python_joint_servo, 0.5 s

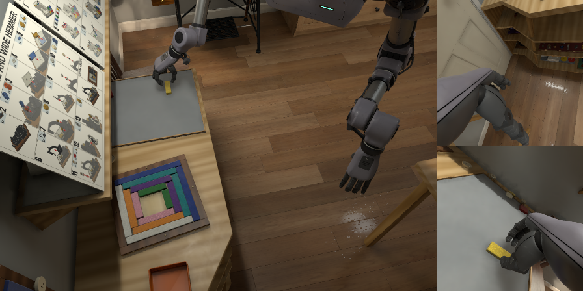R joints -59 39 95 -36 -31 116, 115 -524 854, 0 0 -100, 66 -75 0, 32, tips 15 24 124, 23 71 125, 5 70 125, -11 40 66, -27 38 59. L joints -32 9 126 6 -80 6, 224 299 915, -38 0 -92, -92 -1 38, 96, tips 15 12 123, 26 -105 124, 5 -106 125, -16 -106 122, -40 -102 103. Torso joints 705. Base. Camera 913 207 1881, -49 -29 -82, -49 87 -3
right.servo_j([-1.025, 0.673, 1.656, -0.637, -0.541, 2.019])
right.gripper.move(0.032)
right.move_thumb(0.015, 0.024, 0.124)
right.move_index(0.023, 0.071, 0.125)
right.move_middle(0.005, 0.070, 0.125)
right.move_ring(-0.011, 0.040, 0.066)
right.move_little(-0.027, 0.038, 0.059)
left.servo_j([-0.553, 0.153, 2.201, 0.104, -1.392, 0.102])
left.gripper.move(0.096)
left.move_thumb(0.015, 0.012, 0.123)
left.move_index(0.026, -0.105, 0.124)
left.move_middle(0.005, -0.106, 0.125)
left.move_ring(-0.016, -0.106, 0.122)
left.move_little(-0.040, -0.102, 0.103)
torso.move(0.705)
base.move(0.000, 0.000, 0.000)

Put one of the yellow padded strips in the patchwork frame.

right.servo_j([-0.936, 0.595, 1.542, -0.678, -0.482, 1.973])
left.servo_j([-0.553, 0.151, 2.201, 0.103, -1.392, 0.101])
